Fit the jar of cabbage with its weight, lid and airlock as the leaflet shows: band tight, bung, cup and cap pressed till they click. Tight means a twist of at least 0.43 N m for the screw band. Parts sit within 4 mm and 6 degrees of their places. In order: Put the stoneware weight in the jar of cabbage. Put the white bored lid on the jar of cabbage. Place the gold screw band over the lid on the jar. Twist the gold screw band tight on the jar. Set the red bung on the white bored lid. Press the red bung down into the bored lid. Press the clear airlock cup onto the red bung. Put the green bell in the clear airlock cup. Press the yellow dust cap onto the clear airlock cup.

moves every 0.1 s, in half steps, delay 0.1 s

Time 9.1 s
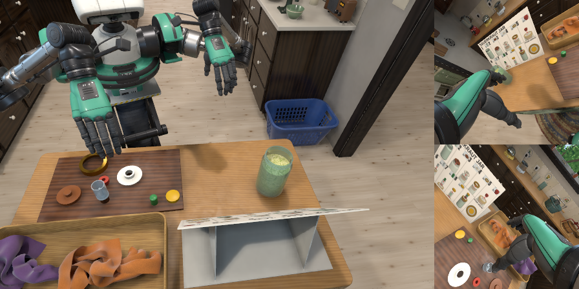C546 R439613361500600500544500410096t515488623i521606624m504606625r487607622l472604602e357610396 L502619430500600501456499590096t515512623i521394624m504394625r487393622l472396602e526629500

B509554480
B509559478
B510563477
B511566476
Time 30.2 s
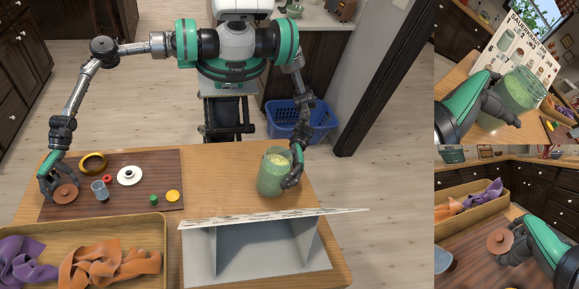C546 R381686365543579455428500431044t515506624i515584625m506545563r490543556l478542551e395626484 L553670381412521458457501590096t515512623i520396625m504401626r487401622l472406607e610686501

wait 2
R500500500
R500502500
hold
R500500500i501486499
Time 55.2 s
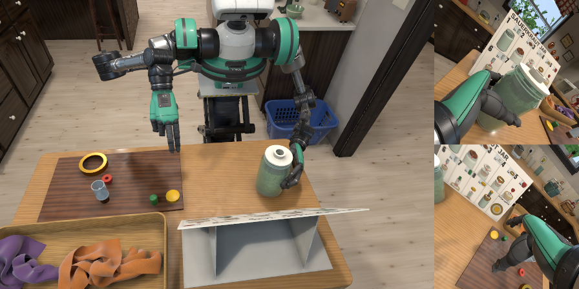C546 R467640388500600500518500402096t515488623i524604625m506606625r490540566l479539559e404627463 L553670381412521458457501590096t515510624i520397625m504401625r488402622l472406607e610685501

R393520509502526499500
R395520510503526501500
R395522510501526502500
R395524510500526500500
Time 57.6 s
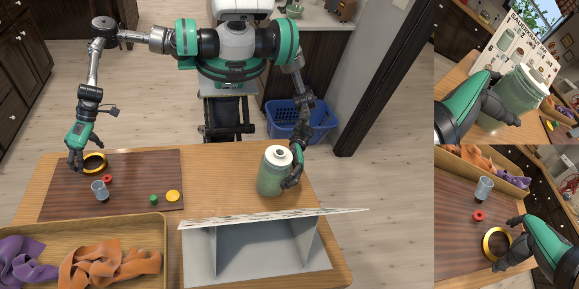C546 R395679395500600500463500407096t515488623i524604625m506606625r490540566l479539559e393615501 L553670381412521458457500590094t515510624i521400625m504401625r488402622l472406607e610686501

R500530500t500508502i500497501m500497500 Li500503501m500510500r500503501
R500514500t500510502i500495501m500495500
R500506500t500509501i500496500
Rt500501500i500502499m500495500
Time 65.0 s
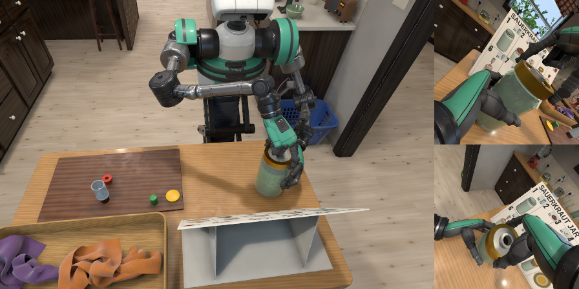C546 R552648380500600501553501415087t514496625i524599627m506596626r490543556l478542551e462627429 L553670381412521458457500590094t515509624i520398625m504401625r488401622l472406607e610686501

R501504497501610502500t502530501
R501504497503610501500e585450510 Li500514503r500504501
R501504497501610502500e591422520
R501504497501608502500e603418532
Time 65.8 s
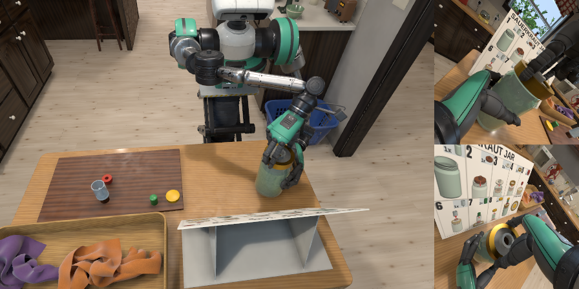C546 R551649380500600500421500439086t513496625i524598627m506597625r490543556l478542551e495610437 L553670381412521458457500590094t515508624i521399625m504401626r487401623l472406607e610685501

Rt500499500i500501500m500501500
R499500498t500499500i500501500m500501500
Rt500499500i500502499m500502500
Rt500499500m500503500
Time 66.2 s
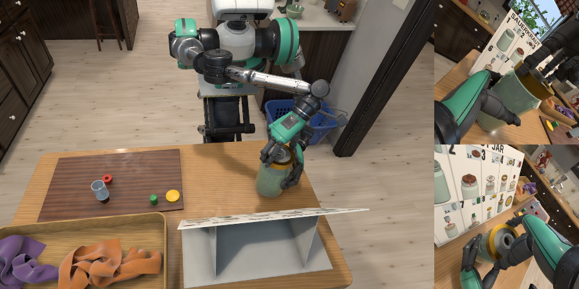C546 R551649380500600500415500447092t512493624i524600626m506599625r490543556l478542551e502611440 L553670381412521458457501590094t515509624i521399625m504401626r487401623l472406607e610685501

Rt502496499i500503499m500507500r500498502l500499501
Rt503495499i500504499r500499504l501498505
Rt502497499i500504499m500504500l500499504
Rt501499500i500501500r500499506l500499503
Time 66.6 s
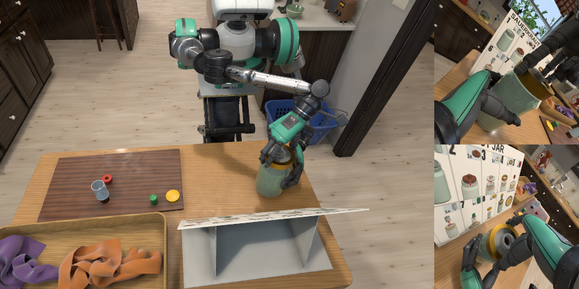C546 R552649380500600500416500447096t514489623i524604625m506605625r490541559l478540554e502611440 L553670381412521458457501590094t515509624i521399625m504401626r487401623l472406607e610685501

Ri500501500l500500502
Rr500499505
Rr500500502l501500502
R500500500500484500500r500500502
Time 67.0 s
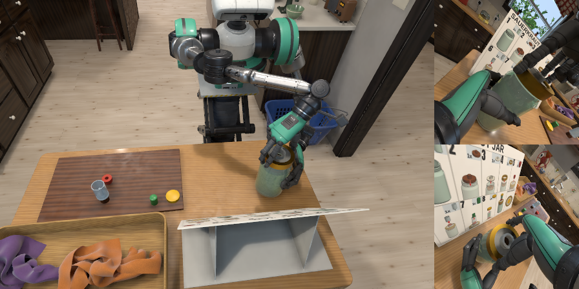C546 R552649380500600500415500447096t515489623i524605625m506605625r490540564l478540556e502611440 L553670381412521458457501590094t515509624i521399625m504401626r487401623l472406607e610685501

R498500501500454500500l500500502
R494498502500432500500l500500502
R494498502502416499500
R499498503502402499500
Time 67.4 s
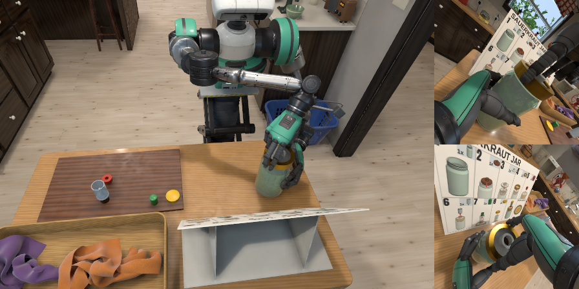C546 R551649380500600500439500420096t515489623i524605625m506605625r490540566l478540559e491610435 L553670381412521458457501590094t515509624i521399626m504401626r488401623l472406607e610685501

R501498502502394499500l501499501
R500498500500392500500
R499500498499392498500
R500500500501392497500
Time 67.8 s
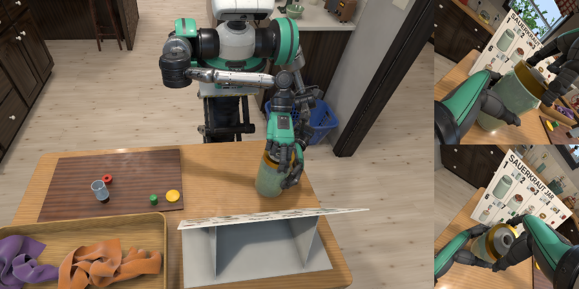C546 R551649380499600500511500401096t515489623i524605625m506605625r490540566l479539560e470610431 L553670381412521458457501590094t515509624i521399626m504401626r488401623l472406607e610685501

R500500500502392499500
R501498497501394497500t500504501i500499500m500499500
R500498496501424497500t500509501i500495501m500495500
R500500496499464498500i500494501
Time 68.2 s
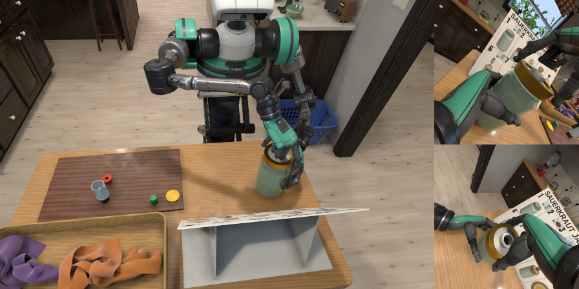C546 R551649380499600500576501435096t515491624i524604625m506605625r490540566l479539560e458616430 L553670381412521458457501590094t515509624i521399626m504401626r488401623l472406607e610685501

R502502499t500506500i500494500m500495500 L500500500
Rt500499500i500495500m500495500
R500500500i500501500m500495500
Rm500495500
R500500500502502499500t500506501i499497500m500499500
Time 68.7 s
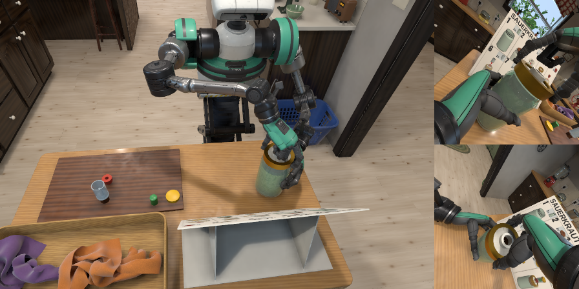C546 R551649380499600500581501441091t515493624i524599625m506598625r490540566l479539560e457617430 L553670381412521458457501590094t515509624i521399626m504401626r488401623l472406607e610685501

R500500500502532499500t500519502i499490501m500494500r500500498l500501498
R500500500500574500500t501530501i499485501m500488500r500500497l500500497
R500500500500600500500t502534501i499483502m500485500l501500497
R500500500500608500500t502532500r500500497l501500497
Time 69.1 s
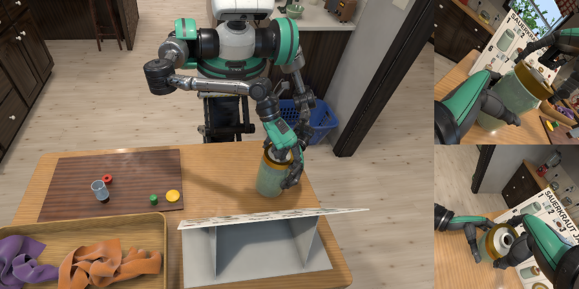C546 R551649380500600501564501424087t515496624i524598625m506597625r490540564l479539558e458615430 L553670381412521458457501590094t515509624i521399625m504401626r488401623l472406607e610685501

R500500500500608500500t502532500i498482501m500484499r500500497
R499500498499608503500l500500498
R499500498501610502500r500500497l500500498
R500500500501610502500
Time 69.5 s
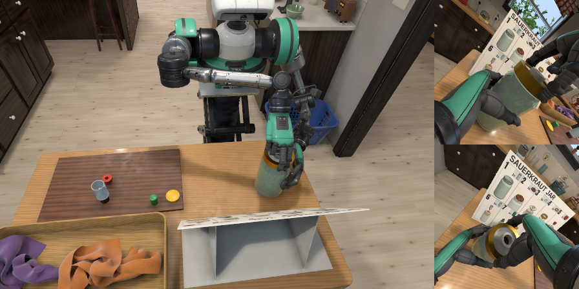C546 R551649380501600501493501400085t515497624i524597625m506597625r490540561l479539555e471609431 L553670381412521458457501590094t515509624i521399625m504401626r488401623l472406607e610685501

R500500500501602502500t503532500i498484501r500501497l500501498
R500500500501592502500
R500500500501578502500t502523501i499488501m500489500
R499500503501548502500t501507501i500497501m500497500r500499501l500499501
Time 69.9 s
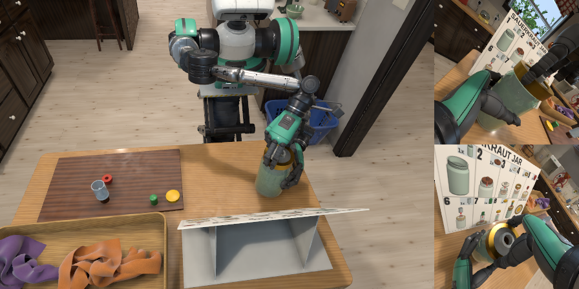C546 R551649380501600500429501430085t515497624i524597625m506597625r490540558l479540553e493609436 L553670381412521458457501590094t515509624i521399625m504401626r488401623l472406607e610685501

R499498503t500499500i500501500m500501500
R498498501500504500500t500498500i500501500m500501500
Rt500498500i500501500m500502500
Rt500499500i500502500m500502500
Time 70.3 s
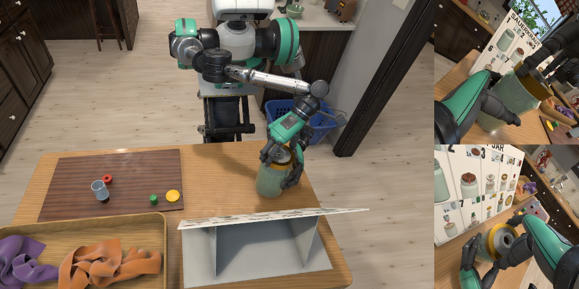C546 R551649380500600500415500447090t514494624i525599625m506599625r490539559l478539554e501610440 L553670381412521458457501590094t515509624i521399626m504401626r488401623l472406607e610685501

Rt500496499i499505500m500506500r500500502l501500501
Rt501495499i499506499m500506500l501500502
Rr500501504 Lt500472504m501516500
Rt501498500r500501504l500500502
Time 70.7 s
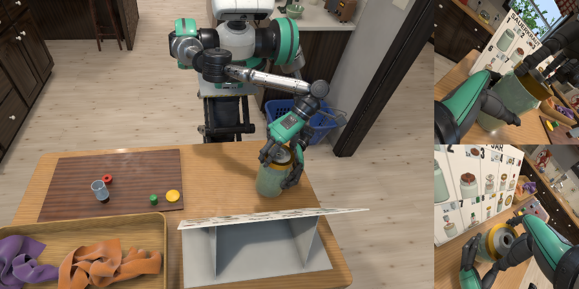C546 R551649380500600500415500447096t515489623i524604625m506605625r490539561l479539555e501610440 L553670381412521458457501590094t515509624i521399626m504401626r488401623l472406607e610685501

hold
R500500500500490500500l500500502
R500500500500458500500r500500502
R500500500500428500500l500500502
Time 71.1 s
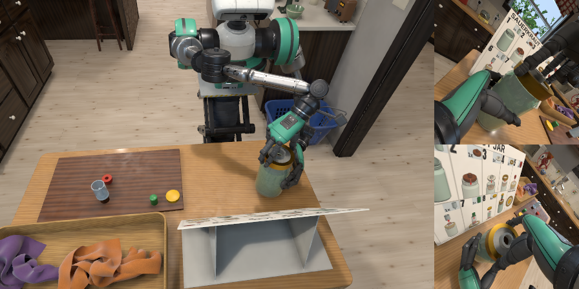C546 R551649380500600500418500442096t515488623i523603625m506605625r491540564l479539557e500609440 L553670381412521458457500590094t515509624i521399626m504401626r488401623l472406607e610685501

R498498501500410500500i501503499l500500502
R500498500502400499500i501504499e392500470
R500498500502394499500
R499500498501392497500i500501499
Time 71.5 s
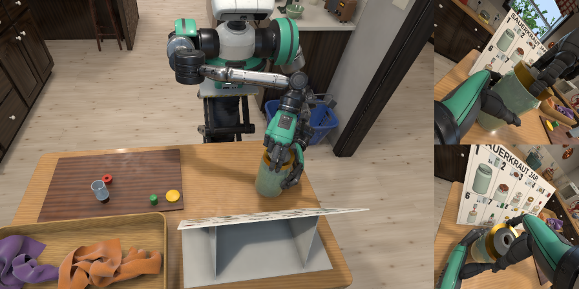C546 R551649380500600500463500407096t515488623i524604625m506605625r491540566l479539559e480607433 L553670381412521458457500590094t515509624i521399626m504401626r488401623l472406607e611685501

R500498500501392497500i500499500
R500498500499392498500
R500498500499392498500
R499500498502394499500t500501500i500497501m500499500
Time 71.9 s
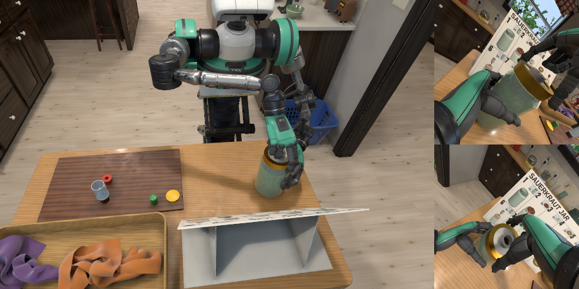C546 R551649380499600500548501412096t515488623i524605624m506605625r491540566l479539559e462611430 L553670381412521458457500590094t515509624i521399626m505401626r488401623l472406607e611686501

R498500496501424497500t500504501i500491501m500495500
R501500497501466497500
R500502500t500508501i500494500m500495500
Ri499500500m500495500
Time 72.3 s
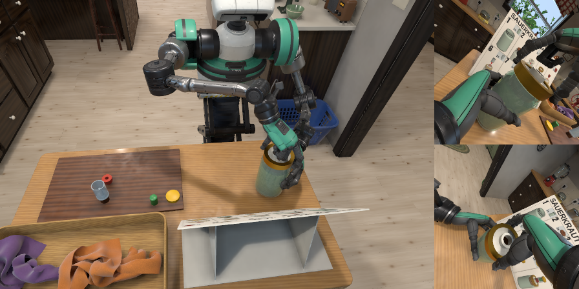C546 R551649380499600500581501441093t515491624i524598625m506601625r491540566l479539559e457617430 L553670381412521458457500590094t515509624i521399626m505401626r488401623l472406607e611686501

R500500500500500500500t500501500m500495500
Rm500495500
R500500500500502500500t500509501i500493501m500497500
R498500501500532500500t500523502i500488501m500492500r500500498l500500498 Lt501472504i499511503m499516500r500504500
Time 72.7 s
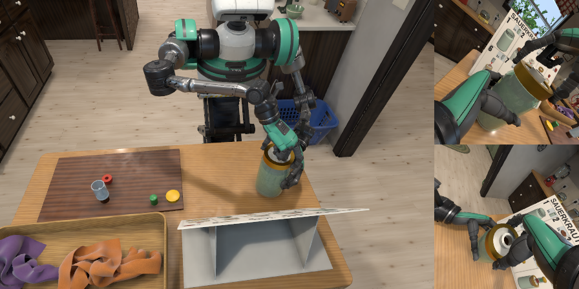C546 R551649380499600500581501441091t515492624i523598625m506597625r491540566l479539559e457617430 L553670381412521458457500590094t515509624i521399626m505401626r488401623l472406607e610686501

R498500501500572500500t501534501i500484501m500487500r500500497l501500497
R500500500500600500500t502533501i499483502m500485500
R500500500500608500500t503533500i498482501m500484499r500500497l501501497
R500500500500608500500r500500497
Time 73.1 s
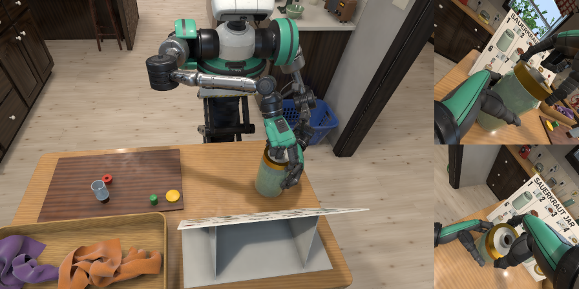C546 R551650380500600501540501408086t514496624i524597625m506597625r491540563l479539557e459612430 L553670381412521458457501590095t515509624i520397625m504401626r487401622l472406607e610686501

R500500500501608502500l500500498
R500500500501610502500t504533500r499500497l500500498
R502500499501610502500
R500500500501602502500r500501497l500501498
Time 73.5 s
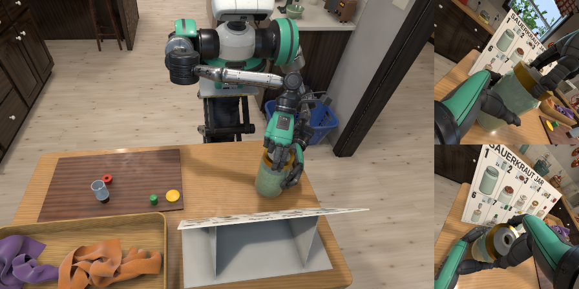C546 R551650380501600500464501407086t515496624i524597625m506597625r490540560l479540554e476607432 L553670381412521458457501590095t515509624i520397625m504401626r487401622l472406607e610686501

R501500502501592502500
R501500502501578502500t503523501i499487501m500489500
R501500502500548500500t501507501i500496501m500497500r500499501l500500501
R500498500500518500500t500499500i500501500m500501500l500499501
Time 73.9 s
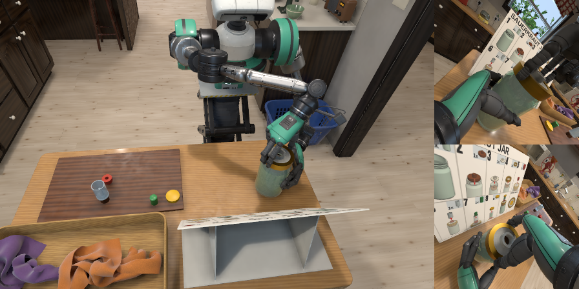C546 R551650380500600500417500444086t515496624i523597625m506597625r491541558l479541552e498609438 L553670381412521458457501590095t515509624i520397625m504401626r487401622l472406607e610686501

Rt500498500i500501500m500501500
Rt500498500i500501500m500501500
Rt501499500i500502500m500502500
Rt501495499i500503500m500506500r500500502l500500501
Rt501495499i500503500m500506500l500500502 Lt500473503i500514503r501505501
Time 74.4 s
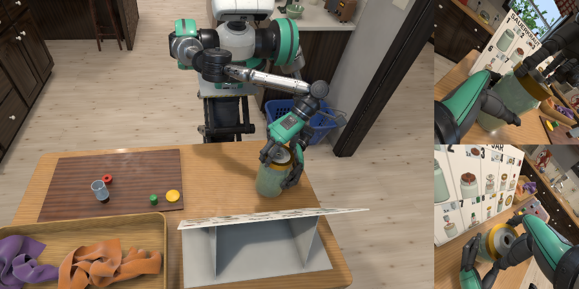C546 R551649380500600500415500447092t514493624i524599625m506600625r491540559l478540553e501609440 L553670381412521458457501590095t515509624i520397625m504401626r487401622l472406607e610686501

Ri500503500r499501504
Rt500499500i500503500r500501504l500500502
hold
Rr500500502l500500502
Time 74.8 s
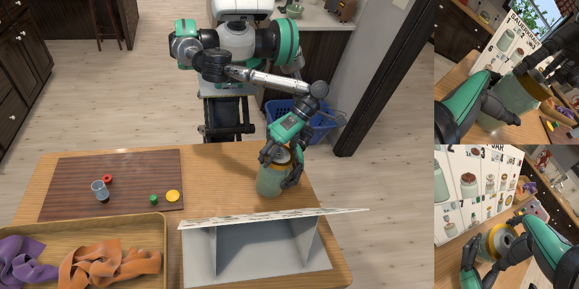C546 R551649380500600500415500447096t515488623i524605625m506605625r490540563l478540556e501609440 L553670381412521458457501590093t515508624i521399626m504401626r488402623l472406607e610686501

R501500502500494500500r500500502
R500500500500466500500l500500502
R499498498500434500500e419492463
R497498499500412500500l501500502
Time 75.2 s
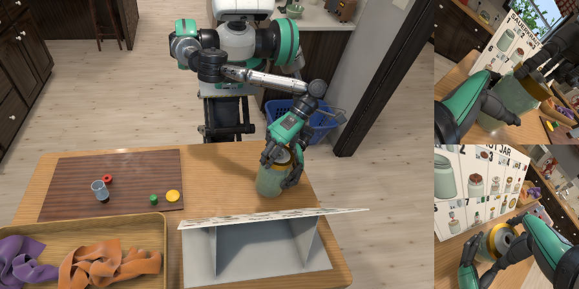C546 R551650380500600500425500434096t515489623i524605625m506605625r490540565l478539558e498609438 L553670381412521458457501590093t515509624i521399626m504402626r488402623l472406607e610686501

R498498501502402499500
R498498501502396499500
R500498500500392500500
R500498500499392498500
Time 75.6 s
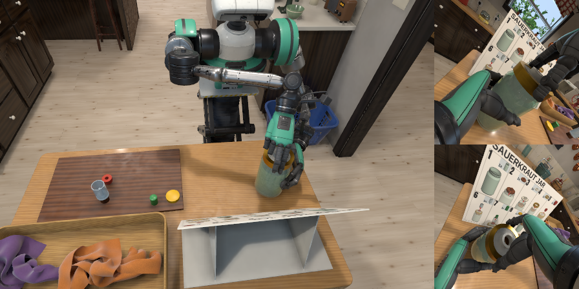C546 R551650380499600501487501401096t515489623i524605625m506605625r490540566l479539559e476608432 L553670381412521458457501590093t515509624i521399626m504402626r488402623l472406607e610686501

R500500500501392497500
R500500500502392499500
R500500500502392499500
R499500498499416498500t500504501i500495501m500494500
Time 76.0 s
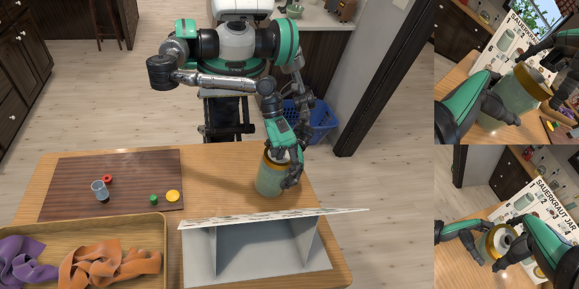C546 R551650380498600501561501420096t515489623i524605625m506605625r490540566l479540559e460612430 L553670381412521458457501590093t515509624i521399626m504402626r488402623l472406607e610686501

R499500498500456496500
R500502500t500504501i500495500m500494500
Ri500496500m500494501
Rt500501500i500496499m500494500
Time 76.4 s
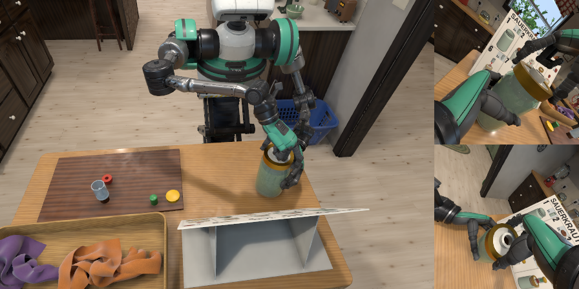C546 R551650380500600500581500441092t515492624i524599625m506599625r490540566l479540559e457617430 L553670381412521458457501590093t515509624i521399626m504402626r488402623l472406607e610686501

Ri500495500m500495500
R500500500t500512502i500496501r500500499l500500499
R500500500500524500500t501524503i499491502m500491500r500500497l500500497 Lt499472503i500511502m501515499r499504500
R498500501501564502500t501534503i499486502m500486500
R501500502501596502500r500500497
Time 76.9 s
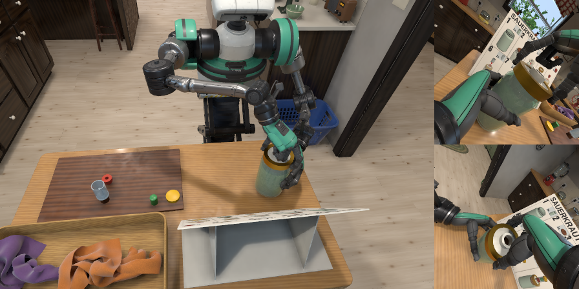C546 R551650380500600501580500440089t515493624i524596625m506596625r490540565l479540559e457616430 L553670381412521458457501590093t515509624i521400626m504402626r488402623l472406607e610686501

R503500501500608500500t502531501i499483501m500484499r500500497l501501498
R502502499498610501500m500483499l501501498 Lm500516500r500506501
R502502499498610501500t504531501r500500497l501501498
R502500499501610502500i498484501r500500497l500500498
